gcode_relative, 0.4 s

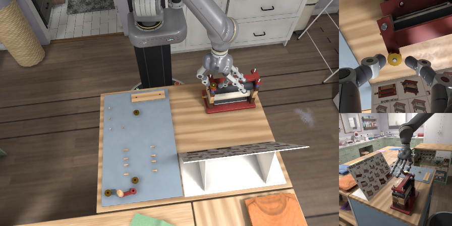R 485 239 202, 0 0 -100, 32 95 0, 33, tips 0 -29 176, 30 122 159, 0 27 178, -30 125 157. Base. Camera 1158 -5 1055, -54 4 -84, 13 99 -4

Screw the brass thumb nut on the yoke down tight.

G91 G1 X-1.6 Y-0.2 Z0.4 A0.1 B-0.1 C45.8 S33.3
